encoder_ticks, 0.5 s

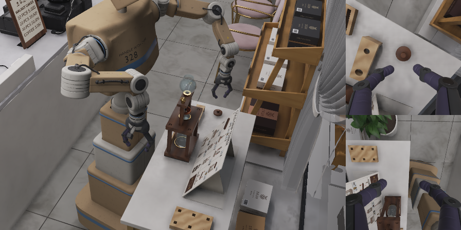R joints 123 54 -124 123 -74 12 -35, 322 -351 383, 0 0 -100, -98 -18 0, 59, tips 0 -39 146, 0 37 147. L joints 76 47 -122 77 -48 0 -16, 363 424 133, -1 0 -100, 74 67 -1, 34, tips 0 26 146, 0 -25 147. Torso joints 649. Base. Camera 915 -1233 1483, -34 67 -66, 87 49 5
3453,2661,636,3449,1201,2189,1648,59,0,-39,146,0,37,147,2915,2585,661,2921,1507,2048,1868,34,0,26,146,0,-25,147,649,0,0,2048

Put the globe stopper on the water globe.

3456,2661,637,3449,1199,2194,1649,60,0,-39,146,0,37,147,2783,2489,658,2728,1613,2092,1831,35,0,26,146,0,-26,147,647,0,0,2048
